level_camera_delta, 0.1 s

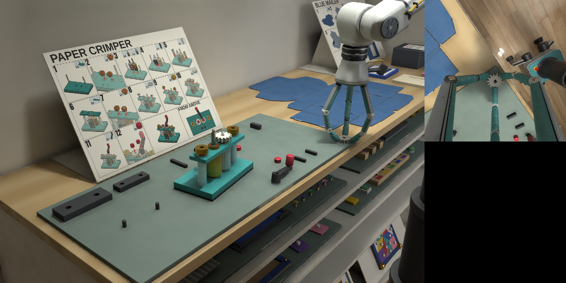R 334 464 1078, 0 100 0, -28 0 -96, 31, tips 0 -23 198, 18 10 199, -19 10 198. Base. Camera 485, 0 40 92, 100 1 0

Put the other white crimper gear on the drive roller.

R500500500500500500483t500504500i492496498m507497499 B500500500
